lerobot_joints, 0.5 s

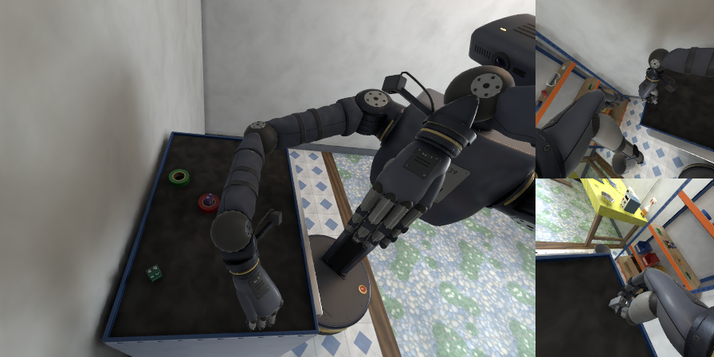R joints 72 35 -69 74 101 -72 -51, 599 -126 48, 0 0 -100, 11 99 0, 14, tips 15 30 125, 21 60 126, 4 60 126, -13 56 122, -28 58 109. L joints 136 8 -96 100 -82 84 -89, 436 -72 319, 0 0 -100, -100 0 0, 96, tips 15 12 123, 21 -106 124, 4 -106 125, -13 -107 122, -28 -104 102. Torso joints 754. Camera 766 -86 632, -58 -35 -73, -66 74 17
{"right_j1.pos": 72.2, "right_j2.pos": 34.6, "right_j3.pos": -68.6, "right_j4.pos": 74.2, "right_j5.pos": 100.9, "right_j6.pos": -71.7, "right_j7.pos": -51.1, "right_grip.pos": 15, "right_thumb_x.pos": 15.0, "right_thumb_y.pos": 30.4, "right_thumb_z.pos": 125.1, "right_index_x.pos": 21.2, "right_index_y.pos": 59.6, "right_index_z.pos": 125.9, "right_middle_x.pos": 3.9, "right_middle_y.pos": 59.7, "right_middle_z.pos": 125.8, "right_ring_x.pos": -12.6, "right_ring_y.pos": 55.5, "right_ring_z.pos": 121.8, "right_little_x.pos": -28.1, "right_little_y.pos": 57.8, "right_little_z.pos": 108.8, "left_j1.pos": 136.0, "left_j2.pos": 8.1, "left_j3.pos": -96.1, "left_j4.pos": 100.0, "left_j5.pos": -82.1, "left_j6.pos": 83.8, "left_j7.pos": -89.0, "left_grip.pos": 100, "left_thumb_x.pos": 15.0, "left_thumb_y.pos": 12.0, "left_thumb_z.pos": 123.1, "left_index_x.pos": 21.1, "left_index_y.pos": -105.6, "left_index_z.pos": 124.2, "left_middle_x.pos": 4.0, "left_middle_y.pos": -106.2, "left_middle_z.pos": 125.3, "left_ring_x.pos": -12.6, "left_ring_y.pos": -106.9, "left_ring_z.pos": 121.5, "left_little_x.pos": -28.2, "left_little_y.pos": -104.4, "left_little_z.pos": 102.2, "t1.pos": 754.1}

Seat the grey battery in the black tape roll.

{"right_j1.pos": 75.4, "right_j2.pos": 34.5, "right_j3.pos": -67.1, "right_j4.pos": 75.0, "right_j5.pos": 101.7, "right_j6.pos": -75.1, "right_j7.pos": -48.4, "right_grip.pos": 0, "right_thumb_x.pos": 17.0, "right_thumb_y.pos": 52.3, "right_thumb_z.pos": 116.9, "right_index_x.pos": 20.3, "right_index_y.pos": 47.1, "right_index_z.pos": 121.5, "right_middle_x.pos": 3.9, "right_middle_y.pos": 52.5, "right_middle_z.pos": 122.6, "right_ring_x.pos": -12.6, "right_ring_y.pos": 52.9, "right_ring_z.pos": 121.7, "right_little_x.pos": -27.1, "right_little_y.pos": 55.4, "right_little_z.pos": 108.8, "left_j1.pos": 135.9, "left_j2.pos": 8.1, "left_j3.pos": -96.1, "left_j4.pos": 99.9, "left_j5.pos": -82.1, "left_j6.pos": 83.8, "left_j7.pos": -89.0, "left_grip.pos": 100, "left_thumb_x.pos": 15.0, "left_thumb_y.pos": 12.0, "left_thumb_z.pos": 123.1, "left_index_x.pos": 21.1, "left_index_y.pos": -105.6, "left_index_z.pos": 124.2, "left_middle_x.pos": 4.0, "left_middle_y.pos": -106.2, "left_middle_z.pos": 125.3, "left_ring_x.pos": -12.6, "left_ring_y.pos": -106.9, "left_ring_z.pos": 121.5, "left_little_x.pos": -28.2, "left_little_y.pos": -104.4, "left_little_z.pos": 102.2, "t1.pos": 754.2}
